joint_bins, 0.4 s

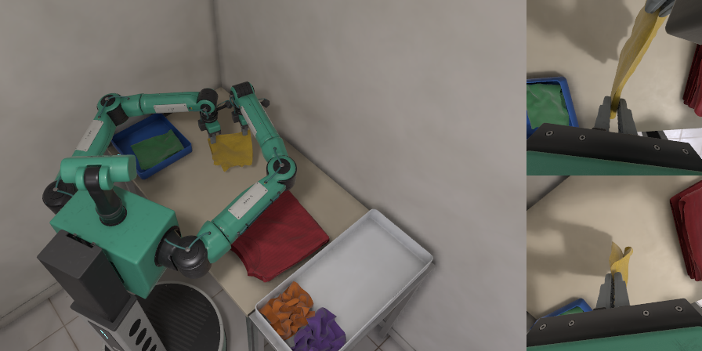R joints 99 22 -86 72 -85 99 95, 695 -112 245, -1 0 -100, -70 -71 1, 3. L joints 97 14 -84 83 -84 99 -149, 608 -9 239, -1 1 -100, -64 -77 -1, 12. Torso joints 601. Base. Camera -390 -715 1543, 55 26 -79, 43 -90 0

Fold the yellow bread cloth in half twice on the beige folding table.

128 128 128 128 128 128 128 0 128 128 128 128 128 128 128 17 128 128 128 172
